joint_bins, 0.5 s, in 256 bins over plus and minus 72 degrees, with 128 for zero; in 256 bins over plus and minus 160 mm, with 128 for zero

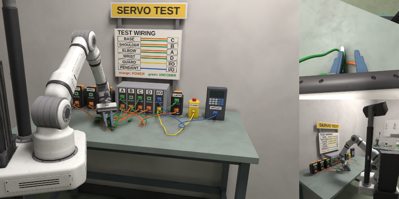R joints -68 48 96 -18 69 162, 292 400 36, 8 -58 -81, -99 -14 0, 23. Torso joints 535. Base. Camera 198 -933 557, 23 94 -27, 97 -23 2

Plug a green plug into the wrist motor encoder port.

129 133 123 127 128 127 54 128 128 128 128
